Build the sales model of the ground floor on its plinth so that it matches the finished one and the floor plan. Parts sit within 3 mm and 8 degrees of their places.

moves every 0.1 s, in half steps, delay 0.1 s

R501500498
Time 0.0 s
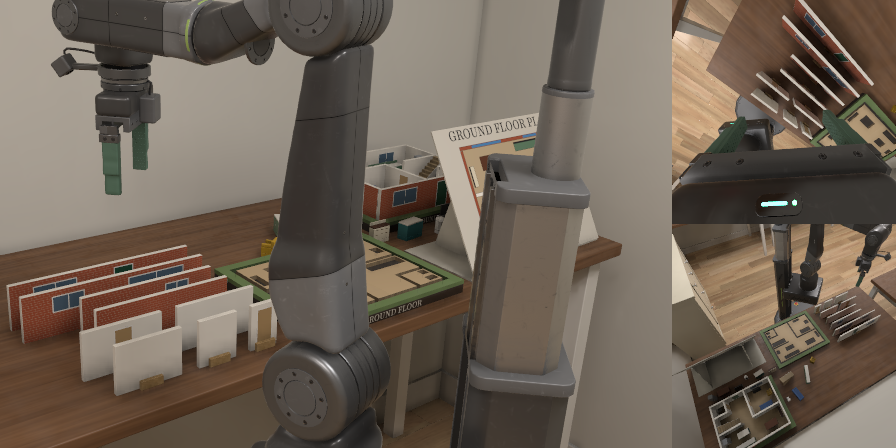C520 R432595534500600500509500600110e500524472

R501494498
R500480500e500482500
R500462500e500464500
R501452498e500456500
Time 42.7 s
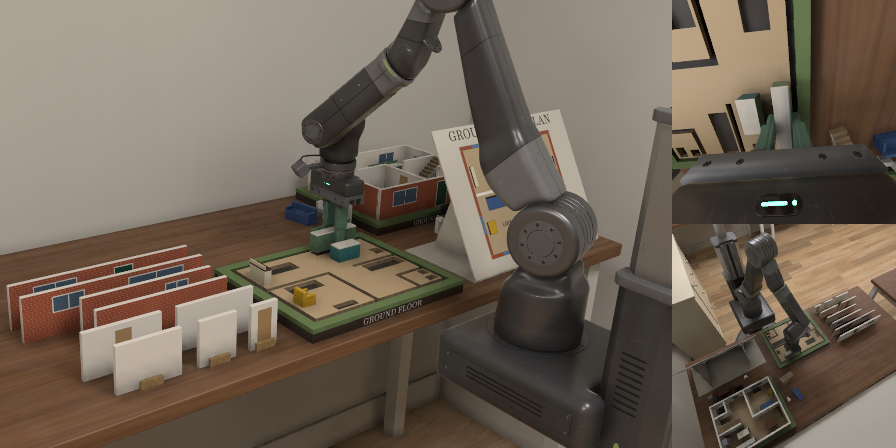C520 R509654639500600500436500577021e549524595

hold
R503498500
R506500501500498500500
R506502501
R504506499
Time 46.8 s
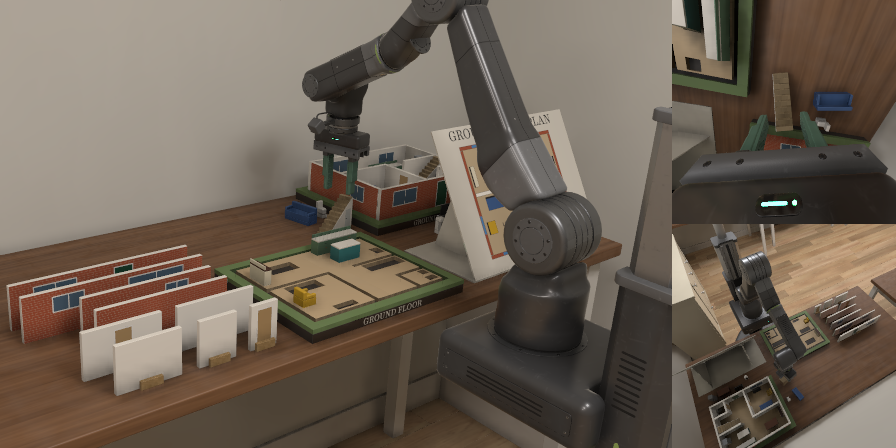C520 R511642679500600500417500556046e551531613

hold
R502502499
R504520499
R507542500
R507562500
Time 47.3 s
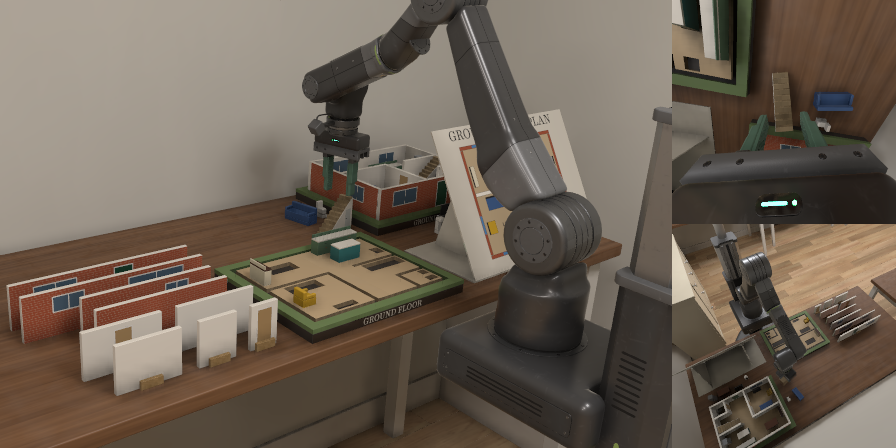C520 R512644679500600500417500556046e550532614

R506570498500498500500
R505554497
R503534498
R502514499
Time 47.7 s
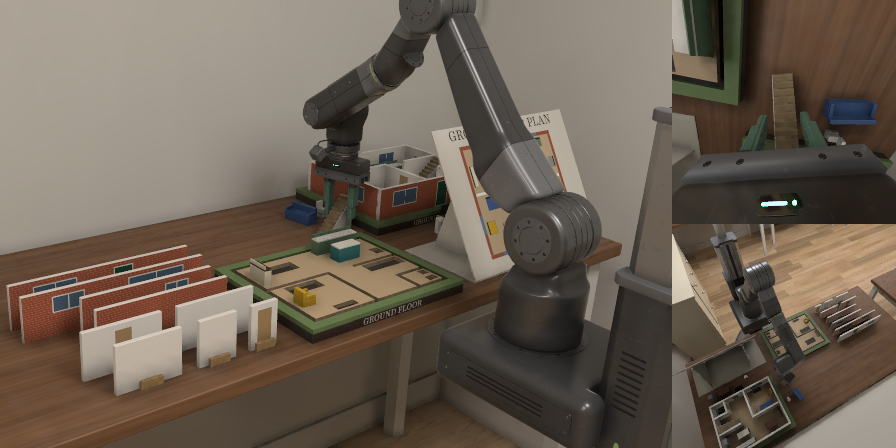C520 R513657679500600500417500555046e546537618

hold
hold
R502498499500500500477
hold
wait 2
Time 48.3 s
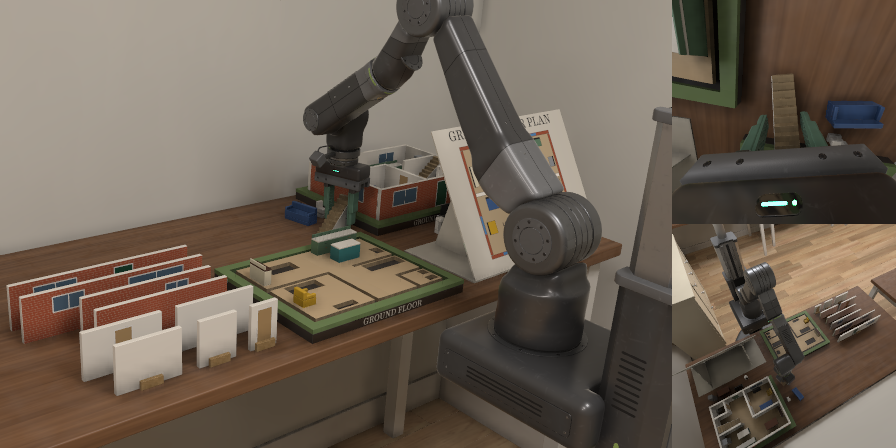C520 R513659679500600500417500555046e546538619

hold
hold
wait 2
R502476499500500500490
R504454495
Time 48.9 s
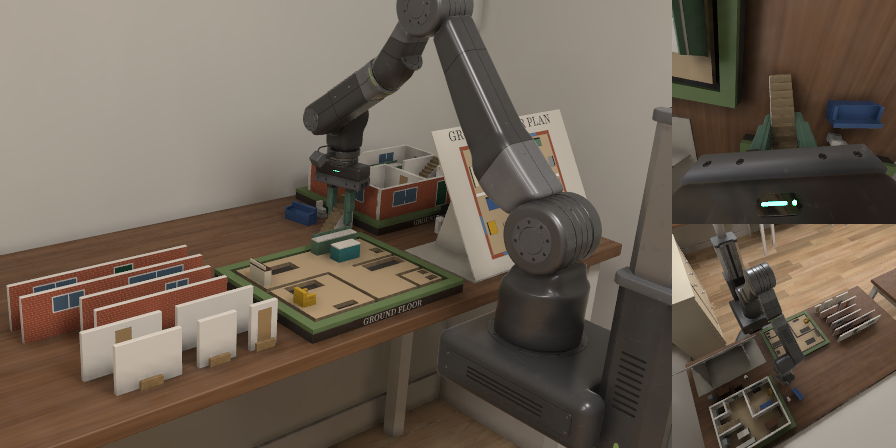C520 R513659679500600500417500555029e546538619

R514434478501504502500
R524426458500506500500
R532422435500510500500
R533422420500512500500
